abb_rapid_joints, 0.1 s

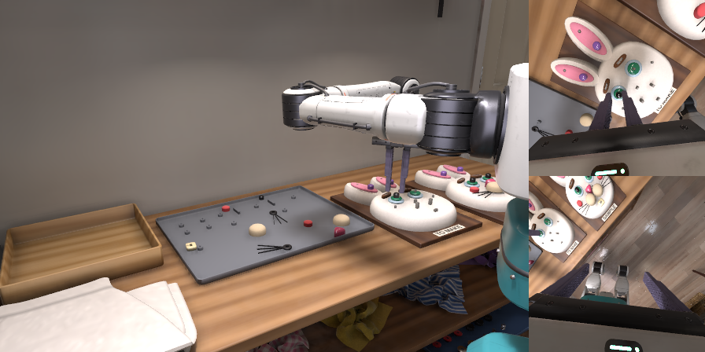R joints 110 14 -68 91 -68 115 -94, 371 -32 1091, 0 0 -100, 0 -100 0, 128. L joints 84 72 -82 110 -91 92 39, 416 362 848, 1 0 -100, 3 -100 0, 24. Torso joints 279. Base. Camera -638 216 1238, 84 43 -33, 45 -89 -3
T_ROB_R: MoveAbsJ [110.0,14.0,-67.7,91.2,-67.9,115.3,-93.9], vmax, fine, tool0;
T_ROB_R: g_MoveTo 128.0;
T_ROB_L: MoveAbsJ [84.0,71.8,-82.3,109.7,-91.3,92.2,39.3], vmax, fine, tool0;
T_ROB_L: g_MoveTo 24.0;
Set_torso [279.2];
Set_base [0.0,0.0,0.0];

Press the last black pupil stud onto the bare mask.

T_ROB_R: MoveAbsJ [110.0,13.9,-67.7,91.1,-67.9,115.3,-93.9], vmax, fine, tool0;
T_ROB_L: MoveAbsJ [84.7,75.6,-80.9,107.9,-90.8,94.0,39.0], vmax, fine, tool0;
